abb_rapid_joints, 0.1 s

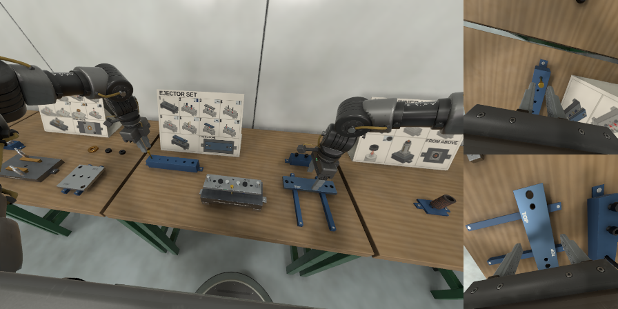R joints 109 34 -124 105 -64 9 -109, 519 -283 72, 0 0 -100, 100 -5 0, 76. L joints 112 39 -130 78 -68 22 34, 589 425 116, 0 0 -100, 100 -6 0, 22. Torso joints 732. Base. Camera 131 7 579, 69 6 -72, 9 -100 0
T_ROB_R: MoveAbsJ [108.5,34.3,-124.3,104.6,-63.6,9.0,-109.4], vmax, fine, tool0;
T_ROB_R: g_MoveTo 75.9;
T_ROB_L: MoveAbsJ [112.3,39.3,-130.2,78.1,-68.3,21.7,33.7], vmax, fine, tool0;
T_ROB_L: g_MoveTo 22.1;
Set_torso [731.6];
Set_base [0.0,0.0,0.0];

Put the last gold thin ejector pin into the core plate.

T_ROB_R: MoveAbsJ [108.5,34.2,-124.3,104.5,-63.6,9.1,-109.4], vmax, fine, tool0;
T_ROB_L: MoveAbsJ [111.0,39.3,-130.1,77.9,-67.4,20.9,33.9], vmax, fine, tool0;
